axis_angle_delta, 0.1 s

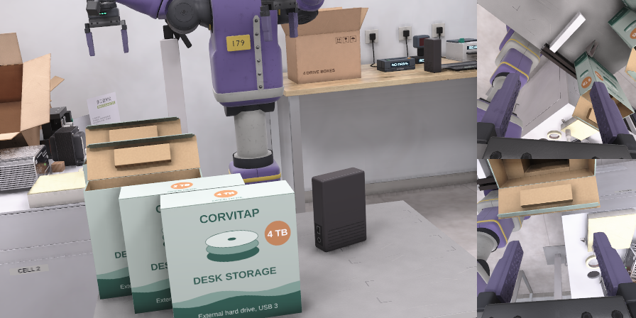R 257 -356 494, 0 0 -100, 0 -100 0, 68. L 392 32 500, 0 1 -100, 55 -84 0, 68. Camera 1716 -223 580, -96 10 -26, 12 99 -8

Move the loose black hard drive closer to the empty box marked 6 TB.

right position: 0.0 0.0 0.0; rotation: -0.90 -0.43 -0.01 0.1
left position: 0.3 1.4 -3.1; rotation: -0.04 -0.02 1.00 9.0
